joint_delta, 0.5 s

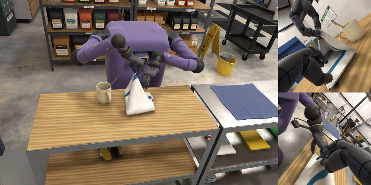R joints 96 31 -57 92 102 -87 -17, 494 -98 1159, 0 0 -100, 16 99 0, 0, tips 18 37 103, 26 47 106, 7 47 106. L joints 84 21 -73 120 29 -79 64, 496 -32 1066, 37 -20 -91, -79 45 -41, 31, tips 17 -17 106, 26 -63 107, 7 -63 107. Torso joints 318. Camera 1459 -345 1743, -78 22 -59, 22 97 8

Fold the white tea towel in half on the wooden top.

R502500501500501499501500t504528483i500478486m500488494 L472511472507456515518499t500500500i500500500m500500500 T499
